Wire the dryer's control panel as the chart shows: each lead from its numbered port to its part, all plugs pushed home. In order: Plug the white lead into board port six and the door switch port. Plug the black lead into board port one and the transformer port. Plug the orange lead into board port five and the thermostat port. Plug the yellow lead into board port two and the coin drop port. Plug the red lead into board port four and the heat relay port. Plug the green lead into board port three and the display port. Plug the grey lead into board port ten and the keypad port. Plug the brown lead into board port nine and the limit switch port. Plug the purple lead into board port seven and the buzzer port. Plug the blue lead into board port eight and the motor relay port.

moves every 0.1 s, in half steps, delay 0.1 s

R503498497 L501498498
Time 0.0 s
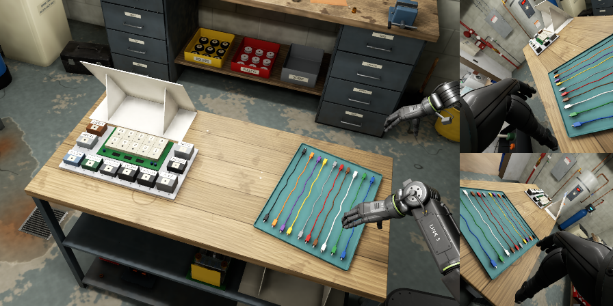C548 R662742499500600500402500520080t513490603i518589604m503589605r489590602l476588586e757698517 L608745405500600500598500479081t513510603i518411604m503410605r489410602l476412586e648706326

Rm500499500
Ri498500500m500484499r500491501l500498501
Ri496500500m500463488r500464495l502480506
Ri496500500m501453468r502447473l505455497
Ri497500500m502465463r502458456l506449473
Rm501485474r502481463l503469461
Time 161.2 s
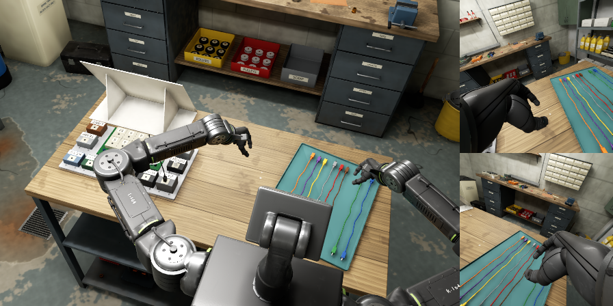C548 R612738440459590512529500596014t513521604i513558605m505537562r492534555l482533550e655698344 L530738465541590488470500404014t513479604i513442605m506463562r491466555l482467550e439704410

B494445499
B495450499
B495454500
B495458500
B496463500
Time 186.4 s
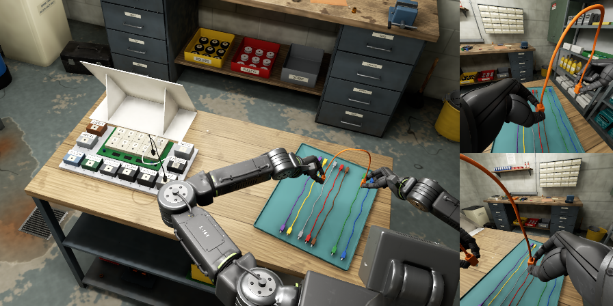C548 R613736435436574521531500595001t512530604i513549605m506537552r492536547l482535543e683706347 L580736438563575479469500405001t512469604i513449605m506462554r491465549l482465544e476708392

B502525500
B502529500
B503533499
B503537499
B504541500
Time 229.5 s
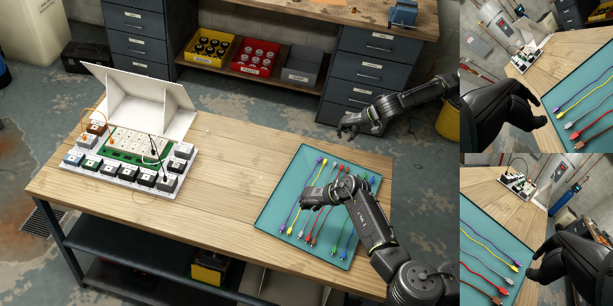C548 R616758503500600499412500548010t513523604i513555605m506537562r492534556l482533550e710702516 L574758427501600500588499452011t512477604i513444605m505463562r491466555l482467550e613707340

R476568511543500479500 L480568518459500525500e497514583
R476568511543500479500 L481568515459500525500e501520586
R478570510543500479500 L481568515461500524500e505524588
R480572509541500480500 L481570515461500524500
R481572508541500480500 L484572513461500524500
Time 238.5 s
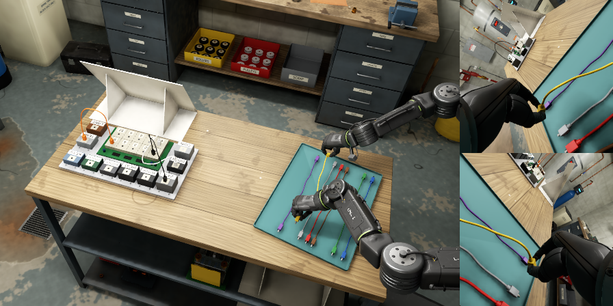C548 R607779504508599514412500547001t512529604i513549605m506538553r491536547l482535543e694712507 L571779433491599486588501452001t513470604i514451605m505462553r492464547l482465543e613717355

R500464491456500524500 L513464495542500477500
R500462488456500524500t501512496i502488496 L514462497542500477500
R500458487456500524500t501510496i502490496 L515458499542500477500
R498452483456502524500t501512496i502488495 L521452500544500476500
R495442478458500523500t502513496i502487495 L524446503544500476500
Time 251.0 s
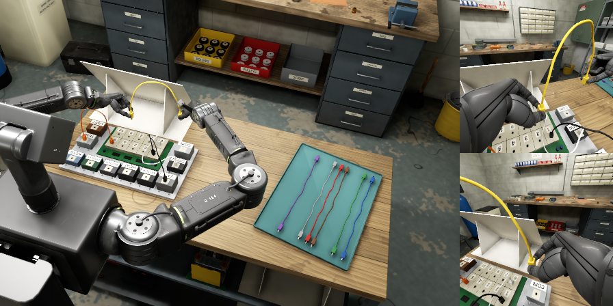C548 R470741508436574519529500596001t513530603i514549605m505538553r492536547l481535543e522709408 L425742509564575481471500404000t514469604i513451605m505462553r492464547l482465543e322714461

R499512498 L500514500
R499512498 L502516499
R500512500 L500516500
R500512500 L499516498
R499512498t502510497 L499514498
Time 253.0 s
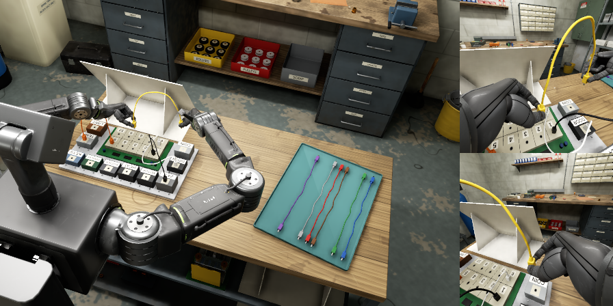C548 R470751509436575519529500596001t513530604i514549605m505538553r492536547l481535543e520715409 L425754510564575481471500404000t513469604i513451605m505462553r492464547l482465543e324720460

R500512500 L502514499
R499512498 L501514498
R499512498 L501514498
R499512498 L499514498
R500510500 L500514500
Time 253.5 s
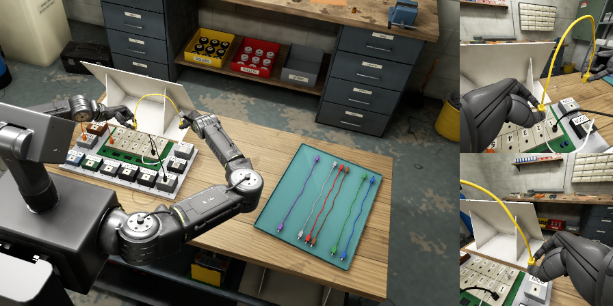C548 R470754510436575519529500596001t513530604i514549605m505538553r492536547l481535543e520716409 L426757510564575481471500404000t513469604i513451605m505462553r492464547l482465543e324722460

R500510500 L500514500
R500512500502500499500 L500514500
R499512498 L500514500
R499512498 L500512500
R499512498e495500506 L502512499
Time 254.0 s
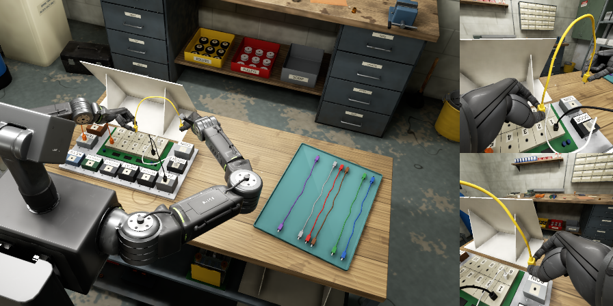C548 R470757510436575520529500596001t513530604i514549605m505538553r492536547l481535543e519717409 L426760511564575481471500404000t513469604i513451605m505462553r492464547l482465543e325723460

R498512499 L502514499
R498512501 L501514498
R498512501 L499514498
R499512498 L500512500
R499512498 L500512500
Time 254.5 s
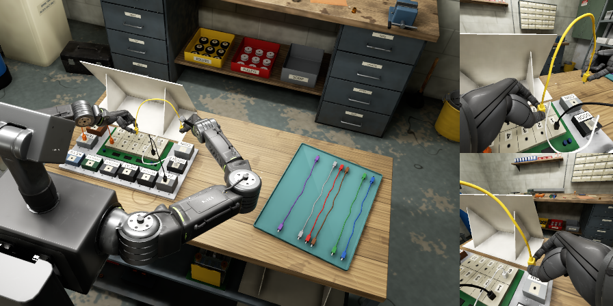C548 R470759511436575520529500596001t513530604i514549605m505538553r492536547l481535543e519718410 L426763511564575481471500404000t513469604i513451605m505462553r492464547l482465543e325724460

R499512498 L500514500
R498512499 L499514498
R498512499 L499514498
R499512498 L499514498e506500505
R500512500 L500514500499500498500
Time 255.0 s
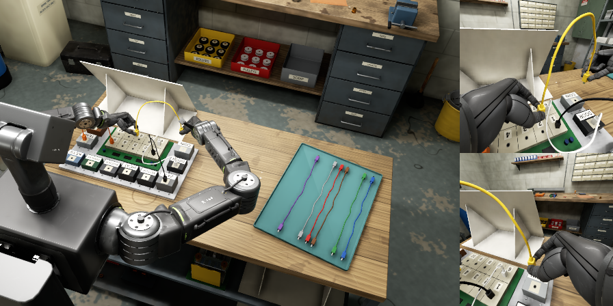C548 R470762511436575520529500596001t513530604i514549605m505538553r492536547l481535543e518719410 L426766511564575481471500404000t513469604i513451605m505462553r492464547l482465543e326726460

R500512500 L500514500
R499512498 L500512500
R499512498 L499512498
R499512498 L499512498
R499512498 L499514498
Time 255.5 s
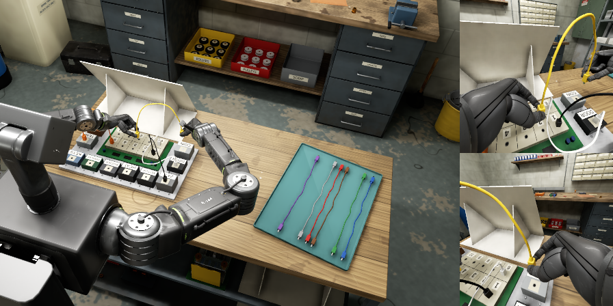C548 R470765511436575520529500596001t513530604i514549605m505538553r492536547l481535543e518721410 L426769512564574480470500404000t513469604i513451605m505462553r492464547l482465543e326726460

R499512498 L499514498
R499512498 L499514498
R499512498 L501514498
R499512498 L501514498
R499512498 L501512498
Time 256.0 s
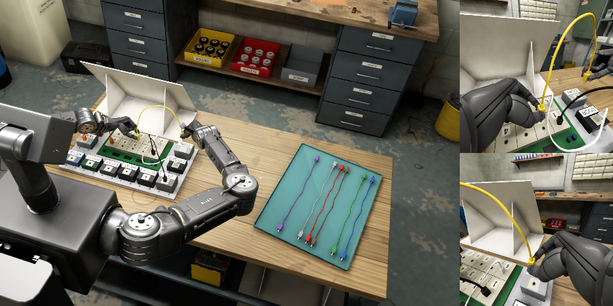C548 R470768511436575520529500596001t513530604i514549605m505538553r492536547l481535543e517722411 L426772512564574480471500404000t513469604i513451605m505462553r492464547l482465543e327727460

R498512499 L499512498
R497512497 L499514498
R499512496 L499514498
R499512496 L501514498
R499512498 L501514498
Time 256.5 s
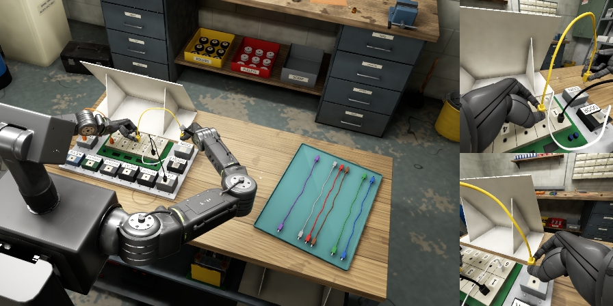C548 R470770512436575520529500596001t513530604i514549605m505538553r492536547l481535543e516723411 L426775512564574480470500404000t513469604i513451605m505462553r492464547l482465543e328729460

R499512498 L501514498
R499512496 L499514498
R497512497 L499514498
R497512497 L499514498
R497512497e494500506 L501512498
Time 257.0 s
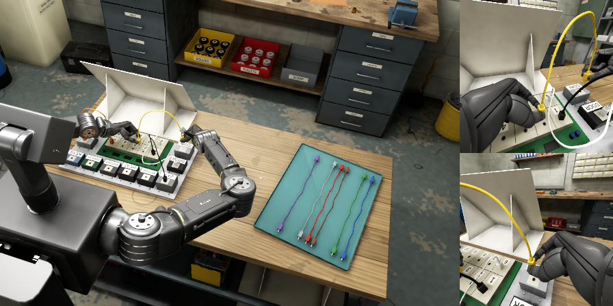C548 R470773512436575520529500596001t513530604i514549605m505538553r492536547l481535543e516725411 L426778512564574480470500404000t513469604i513451605m505462553r492464547l482465543e328730459

R499512496 L505512496
R499510498 L507512496
R499512496 L509512495
R499512496 L509510495
R499512496 L509508495
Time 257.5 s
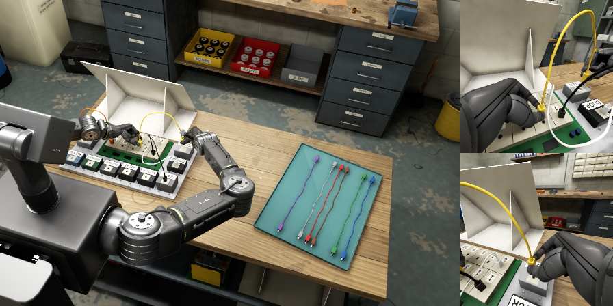C548 R470776512436574520529500596001t513530604i514549605m505538553r492536547l481535543e515725411 L427781512564574480470500404000t513469604i513451605m505462553r492464547l482465543e330732459

R499512498 L510508493
L508506493
R499504498500502500500
hold
hold
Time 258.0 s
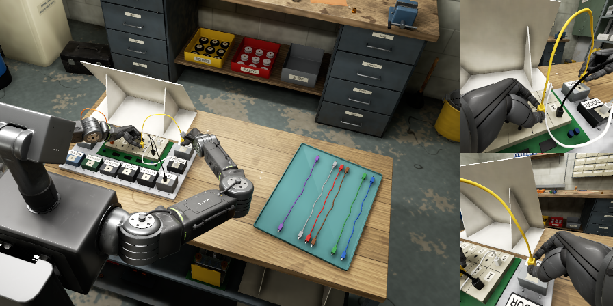C548 R470778512436574520530500596001t513530604i514549605m505538553r492536547l481535543e515726412 L429783512564574480471500404000t513469604i513451605m505462553r492464547l482465543e331733459

hold
hold
hold
L501504496499500496500
L501508496499500490500
Rt503510497 L500512494498500486500
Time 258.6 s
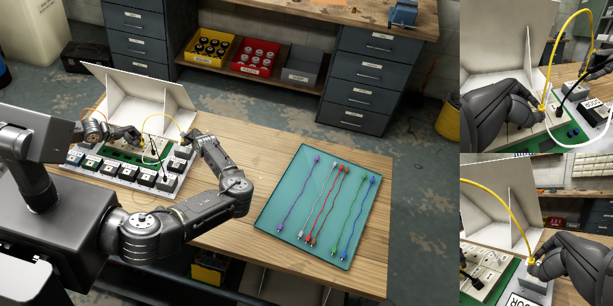C548 R470778512436574520530500595001t513530604i514549605m505538553r492536547l481535543e515726412 L429783511565573480471500404000t513469604i513451605m505462553r492464547l482465543e331733459

L498514494498500486500
L499512496499500490500
L499510496
L501508496
L499508498
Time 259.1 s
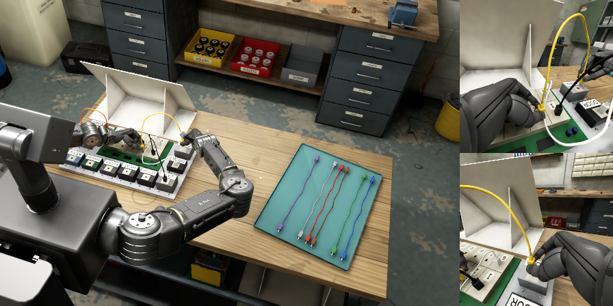C548 R470778512436575520530500595001t515529604i514549605m505538553r492536547l481535543e515726412 L429785511570568479470501405000t513469604i513451605m505462553r492464547l482465543e331735458

Rt500510497i502489496 L499508498
L499508498
L501508496
L501508496
hold
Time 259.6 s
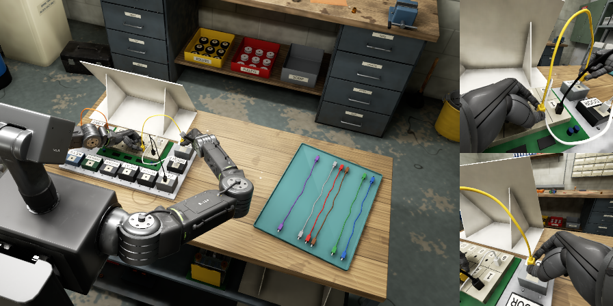C548 R470778512436575520530500595001t514529604i514549605m505538553r492536547l481535543e514726412 L429787511570568479470502404000t513469604i513451605m505462553r492464547l482465543e332735458

L501498498
hold
hold
hold
hold
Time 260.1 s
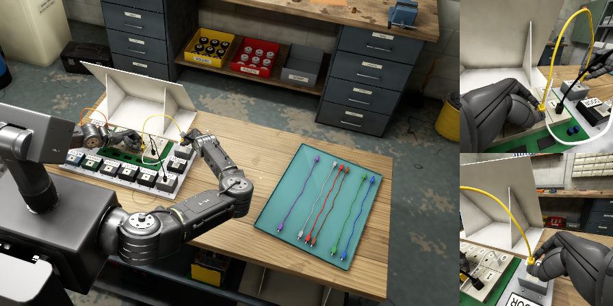C548 R470778512436575520530500595001t514529604i514549605m505538553r492536547l481535543e514726412 L429787511570568479470501404000t513469604i513451605m505462553r492464547l482465543e332735458

hold
Lt503474487i505526486
L499500496
L499502496
L499504496
L499506496
L501508496
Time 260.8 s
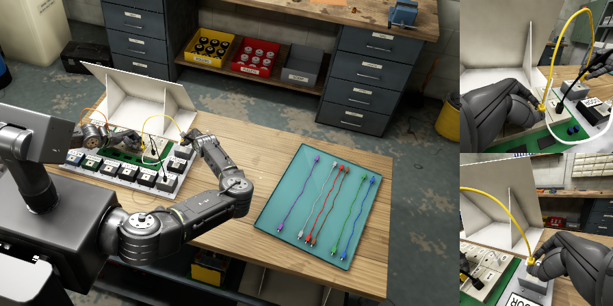C548 R470778512436575520530500595001t514529604i514549605m505538553r492536547l481535543e515726412 L429787511570568479470502404000t513469604i514451605m505462553r492464547l482465543e332735458

hold
L501510496
L501510496
L501512496
L503514495
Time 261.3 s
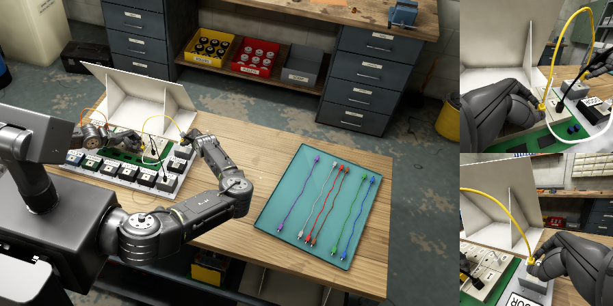C548 R470778512436575520530500595001t514529604i514549605m505538553r492536547l481535543e514726412 L429788511570568480470502404000t514469604i514451605m505462553r492464547l482465543e332736458

L501514498
L501514498
L501512498
L501512496
hold
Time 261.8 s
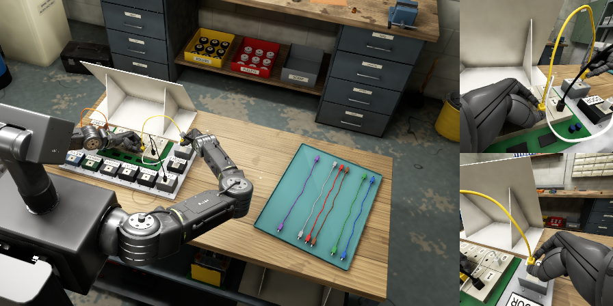C548 R470778512436575520530500595001t514529604i514549605m505538553r492536547l481535543e514726412 L429789511571568480470502404000t514469604i514451605m505462553r492464547l482465543e332736458

hold
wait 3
L503506497
Rt499510497 L503504497
L503500497
L503496497
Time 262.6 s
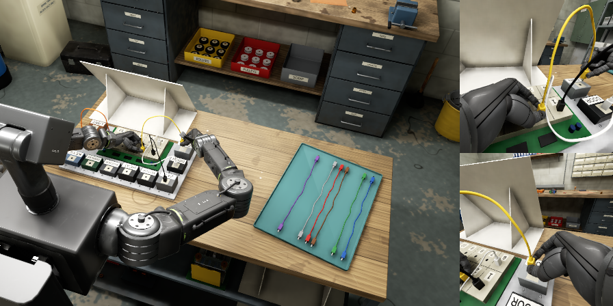C548 R470778512436575520530500595001t513529604i514549605m505538553r492536547l481535543e514727412 L429789511570568480470502404000t514469604i514451605m505462553r492464547l482465543e333736458

L503494497
L503492497
Rt503510497
hold
hold
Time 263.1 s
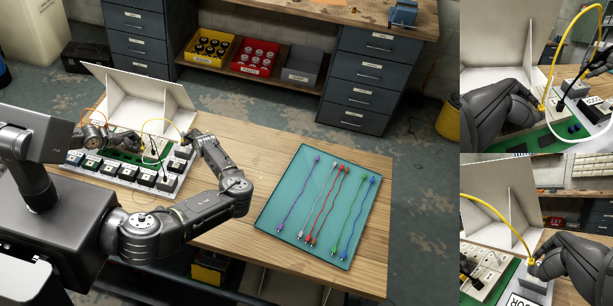C548 R470778512436575520530500595001t512529604i514549605m505538553r492536547l481535543e514726412 L429788511570568479470501404000t513469604i514451605m505462553r492464547l482465543e332736458

hold
hold
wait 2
R499500496501500502500
R501506496503500503500
R502510493504500507500
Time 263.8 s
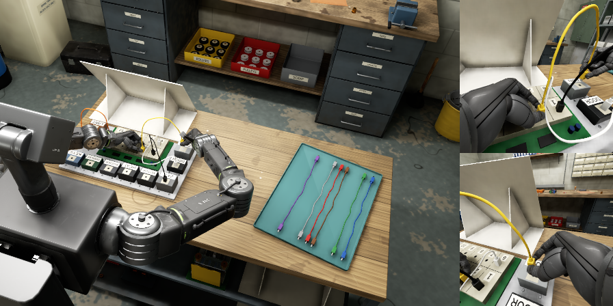C548 R470778512436574520530500595001t513529604i514549605m505538553r492536547l481535543e515726412 L429788511570568479470501404000t512469604i514451605m505462553r492464547l482465543e332736458

R502514493504500507500
R500512494504500507500
R499510496
R499510496
R499508496
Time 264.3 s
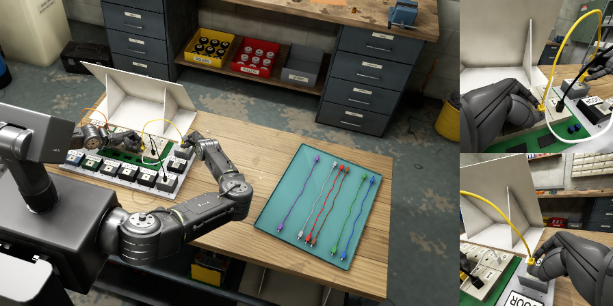C548 R470781511433571522530499595001t513529604i514549605m505538553r492536547l481535543e514729411 L429788511570568479470501404000t512469604i514451605m505462553r492464547l482465543e332736458

R499506496
R499506496
R499506496
R499508496
R497508497t502511496i501488495
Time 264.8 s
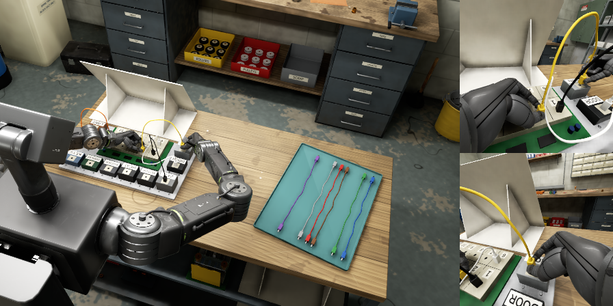C548 R470782511433571522530499595001t514529604i514548605m505538553r492536547l481535543e514730411 L429788511570568479470501404000t512469604i514451605m505462553r492464547l482465543e332736458

Rt502514495i502486494 Lt505474487
R499498496t502517494i503483493 L501498498
Rt501518492i503482492
hold
Rt502519492
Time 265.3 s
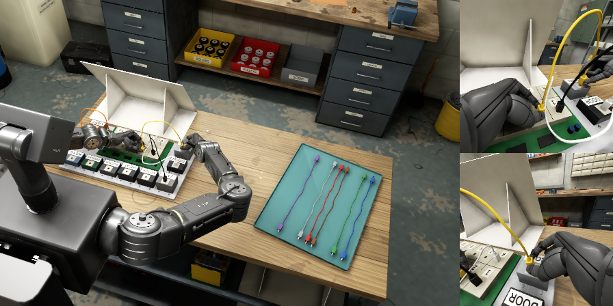C548 R470783511433571522530499595000t514530604i518546605m505538553r492536547l481535543e514730411 L429788511570568479470501404000t512469604i514451605m505462553r492464547l482465543e332736458

Rt503516494
hold
Rt504518493
Rt504517493i503485493r500501499
Rt504518492i503484492
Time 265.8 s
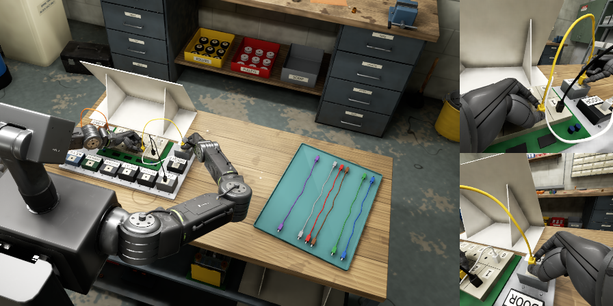C548 R470782511433571522530499595000t513531603i514546604m505538553r492536547l481535543e514730411 L429788511570568479470501405000t513469604i514451605m505462553r492464547l482465543e332736458

Rt504511496i502490496m500500499
R499500496t503510497
R499502496
hold
R499506496t502511496
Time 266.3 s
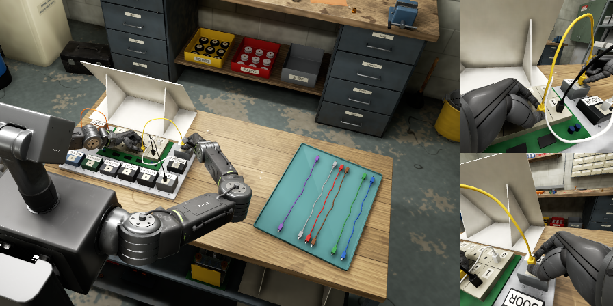C548 R470783511433571522530499595000t514531604i514547605m505538552r492537547l481535543e514730411 L429788511570568479470501405000t513469604i514451605m505462553r492464547l482465543e332736458

Rt503514494i502486494
R499508496t502517493i502483492
R499510496t502519491i503480490
R499510498t502522490i502477488
R499512498t502524488i503475486
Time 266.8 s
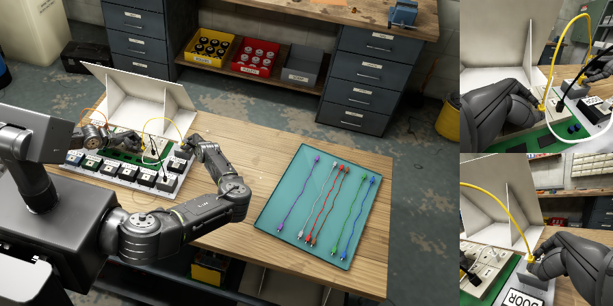C548 R470783511433571522530498595000t516532603i515547605m505538552r492537547l481535543e513731411 L429788511570568479470502404000t513469604i514451605m505462553r492464547l482465543e332736458

hold
R497514497i505476487
R497516497t500523489
R497516497
R497518497 Lt506474487
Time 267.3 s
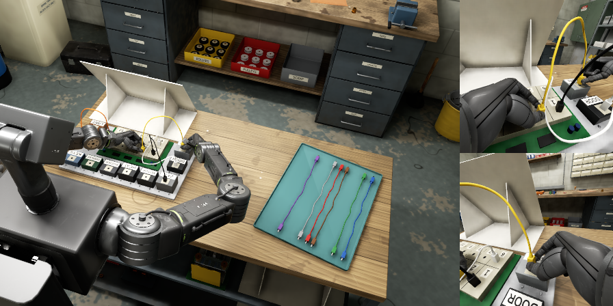C548 R470784512433570523530498595000t517532603i514547604m505538552r492537547l481535543e513731411 L429788511570568479470502404000t513469604i514451605m505462553r492464547l482465543e333736458

hold
hold
Rt497522489i505476486
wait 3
R496512495t495522490i505476487
R496508495t494520491i504477488
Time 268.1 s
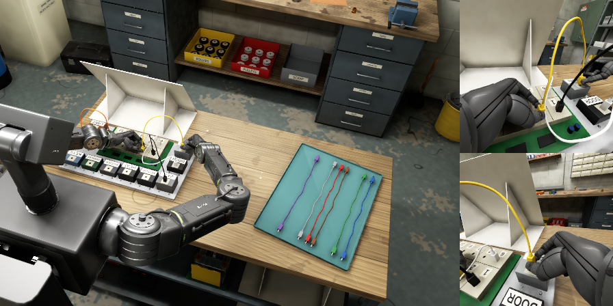C548 R470784512433570523530498595000t519532603i514546604m505538552r492537547l481535543e512732411 L429788511570568479470502404000t513469604i514451605m505462553r492464547l482465543e333736458

R496506493
R496504493t494519492i504478489
Rt494518492i504478489
R496506493
hold
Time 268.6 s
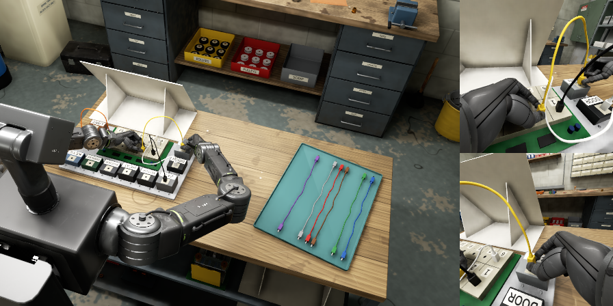C548 R470784511433571523530498595000t516532603i514547605m505538552r492537547l481535543e513731411 L429788511570568479470502405000t513469604i514451605m505462553r492464547l482465543e332736458

Ri504478489
hold
hold
Rt496517493
hold
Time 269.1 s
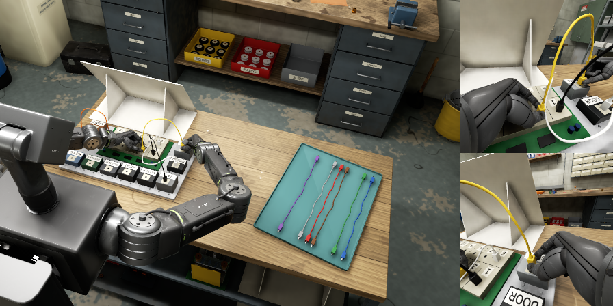C548 R470784511433571522530498595000t515532603i514547605m505538552r492537547l481535543e513731410 L429788511570568479470502405000t513469604i514451605m505462553r492464547l482465543e332736458

hold
hold
hold
hold
R499508496
